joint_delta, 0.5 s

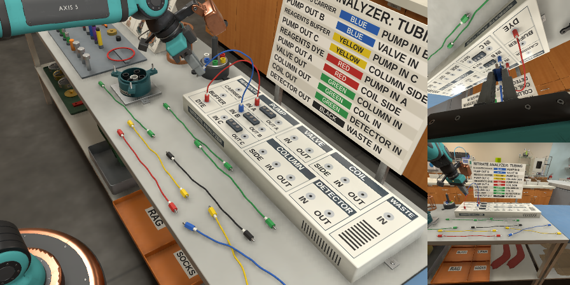R joints 2 -8 106 -20 54 38, 678 -81 207, 46 -29 -84, 53 85 -1, 13. Camera 105 -848 769, 48 59 -65, 78 -63 0

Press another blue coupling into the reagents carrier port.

R397557491238531882487
